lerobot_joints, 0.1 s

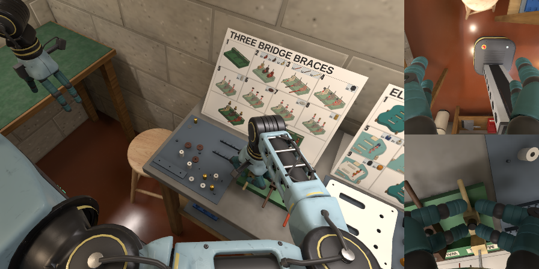R joints 81 63 -98 102 83 -75 -34, 461 -301 888, 0 0 -100, 28 96 0, 7, tips 19 -12 109, 19 11 108, -19 12 109, -19 -12 109. L joints -7 126 13 140 -62 66 -39, 318 250 1047, 0 0 -100, 0 -100 0, 112, tips 19 66 131, 19 -66 131, -19 -66 131, -19 66 131. Torso joints 729. Base. Camera 93 -344 1553, 51 29 -81, 52 -86 2
{"right_j1.pos": 81.4, "right_j2.pos": 63.0, "right_j3.pos": -98.4, "right_j4.pos": 101.8, "right_j5.pos": 82.6, "right_j6.pos": -75.1, "right_j7.pos": -33.7, "right_grip.pos": 7, "right_thumb_x.pos": 18.6, "right_thumb_y.pos": -12.2, "right_thumb_z.pos": 108.9, "right_index_x.pos": 18.6, "right_index_y.pos": 11.3, "right_index_z.pos": 108.4, "right_middle_x.pos": -18.6, "right_middle_y.pos": 12.0, "right_middle_z.pos": 108.7, "right_ring_x.pos": -18.6, "right_ring_y.pos": -11.9, "right_ring_z.pos": 108.8, "left_j1.pos": -6.8, "left_j2.pos": 126.5, "left_j3.pos": 13.1, "left_j4.pos": 140.2, "left_j5.pos": -61.9, "left_j6.pos": 65.6, "left_j7.pos": -39.4, "left_grip.pos": 100, "left_thumb_x.pos": 18.6, "left_thumb_y.pos": 66.1, "left_thumb_z.pos": 131.0, "left_index_x.pos": 18.6, "left_index_y.pos": -66.1, "left_index_z.pos": 131.0, "left_middle_x.pos": -18.6, "left_middle_y.pos": -66.1, "left_middle_z.pos": 131.0, "left_ring_x.pos": -18.6, "left_ring_y.pos": 66.1, "left_ring_z.pos": 131.0, "t1.pos": 729.2, "forward.pos": 0.0, "left.pos": 0.0, "turn_left.pos": 0.0}

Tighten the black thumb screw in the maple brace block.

{"right_j1.pos": 82.9, "right_j2.pos": 64.1, "right_j3.pos": -100.1, "right_j4.pos": 101.0, "right_j5.pos": 83.5, "right_j6.pos": -74.5, "right_j7.pos": -74.6, "right_grip.pos": 8, "right_thumb_x.pos": 18.6, "right_thumb_y.pos": -13.1, "right_thumb_z.pos": 109.3, "right_index_x.pos": 18.6, "right_index_y.pos": 12.9, "right_index_z.pos": 109.0, "right_middle_x.pos": -18.6, "right_middle_y.pos": 13.0, "right_middle_z.pos": 108.9, "right_ring_x.pos": -18.6, "right_ring_y.pos": -13.0, "right_ring_z.pos": 109.0, "left_j1.pos": -6.7, "left_j2.pos": 126.5, "left_j3.pos": 13.1, "left_j4.pos": 140.2, "left_j5.pos": -61.9, "left_j6.pos": 65.7, "left_j7.pos": -39.4, "left_grip.pos": 100, "left_thumb_x.pos": 18.6, "left_thumb_y.pos": 66.1, "left_thumb_z.pos": 131.0, "left_index_x.pos": 18.6, "left_index_y.pos": -66.1, "left_index_z.pos": 131.0, "left_middle_x.pos": -18.6, "left_middle_y.pos": -66.1, "left_middle_z.pos": 131.0, "left_ring_x.pos": -18.6, "left_ring_y.pos": 66.1, "left_ring_z.pos": 131.0, "t1.pos": 728.7, "forward.pos": 0.0, "left.pos": -0.1, "turn_left.pos": 0.0}
